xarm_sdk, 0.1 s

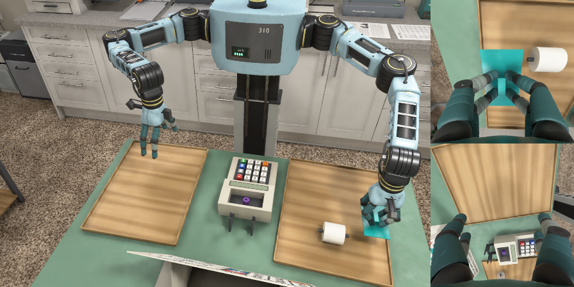R 497 -225 236, 0 0 -100, -99 13 0, 112, tips 19 -66 131, 19 66 131, -19 66 131, -19 -66 131. L 557 431 106, 0 0 -100, 0 -100 0, 7, tips 18 11 131, 19 -13 131, -19 -14 131, -19 13 131. Base. Camera 1225 159 909, -73 -20 -66, -24 97 -4
right.set_servo_cartesian([497.4, -224.5, 236.1, 179.9, -0.2, -97.7])
right.set_gripper_position(850)
right.move_thumb(18.6, -65.9, 130.7)
right.move_index(18.6, 66.1, 130.9)
right.move_middle(-18.6, 65.9, 131.2)
right.move_ring(-18.6, -65.9, 131.0)
left.set_servo_cartesian([556.6, 430.6, 106.2, 179.9, 0.1, 0.1])
left.set_gripper_position(56)
left.move_thumb(18.3, 10.9, 130.5)
left.move_index(18.6, -12.7, 130.6)
left.move_middle(-18.6, -13.6, 131.2)
left.move_ring(-18.6, 12.6, 130.9)
base.move(0.0, 0.0, 0.0)

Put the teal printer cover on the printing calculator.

right.set_servo_cartesian([497.3, -224.8, 236.1, 179.9, -0.2, -97.7])
right.move_thumb(18.6, -65.8, 130.7)
right.move_index(18.6, 66.0, 130.9)
right.move_middle(-18.6, 65.8, 131.3)
right.move_ring(-18.6, -65.8, 131.1)
left.set_servo_cartesian([556.5, 429.4, 106.8, 179.9, 0.1, 0.4])
left.set_gripper_position(0)
left.move_thumb(17.9, 8.5, 129.6)
left.move_index(18.6, -8.6, 129.4)
left.move_middle(-18.6, -5.6, 128.0)
left.move_ring(-18.6, 4.9, 128.1)
base.move(0.1, 0.1, 0.0)
